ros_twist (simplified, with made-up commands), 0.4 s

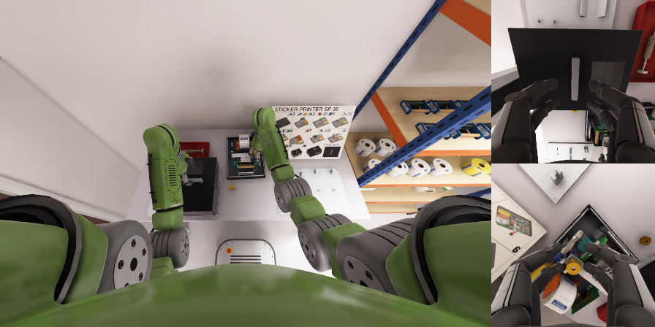R 564 -69 115, -1 0 -100, -74 67 1, 32, tips 18 -24 147, 18 24 147, -18 24 146, -18 -24 146. L 409 253 187, 0 0 -100, 100 0 0, 46, tips 18 31 147, 18 -31 147, -18 -31 146, -18 31 147. Base. Head 0 60. Camera 100 1 827, 50 0 -87, 0 -100 0

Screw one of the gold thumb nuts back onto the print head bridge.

right_twist: {linear: {x: 0.010, y: -0.005, z: 0.000}, angular: {x: 0.02, y: -0.01, z: 0.71}}
right_gripper: {position: 0.032}
right_thumb: {thumb_x: 0.000, thumb_y: 0.000, thumb_z: 0.000}
right_index: {index_x: 0.000, index_y: 0.000, index_z: 0.000}
right_middle: {middle_x: 0.000, middle_y: 0.000, middle_z: 0.000}
right_ring: {ring_x: 0.000, ring_y: 0.000, ring_z: 0.000}
left_twist: {linear: {x: 0.000, y: 0.000, z: 0.000}, angular: {x: 0.00, y: 0.00, z: 0.00}}
left_gripper: {position: 0.046}
left_thumb: {thumb_x: 0.000, thumb_y: 0.000, thumb_z: 0.000}
left_index: {index_x: 0.000, index_y: 0.000, index_z: 0.000}
left_middle: {middle_x: 0.000, middle_y: 0.000, middle_z: 0.000}
left_ring: {ring_x: 0.000, ring_y: 0.000, ring_z: 0.000}
cmd_vel: {linear: {x: 0.000, y: 0.000}, angular: {z: 0.000}}
head: {pan: 0.00, tilt: 0.00}
